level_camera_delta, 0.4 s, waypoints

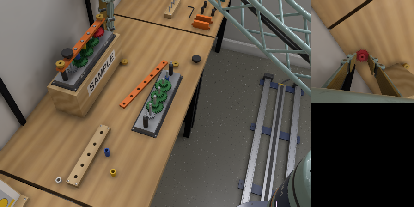R -220 835 1113, -9 99 -6, 53 0 -85, 49. Camera 878, 0 78 62, 100 0 0

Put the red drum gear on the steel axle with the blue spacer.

R500506500500500500500
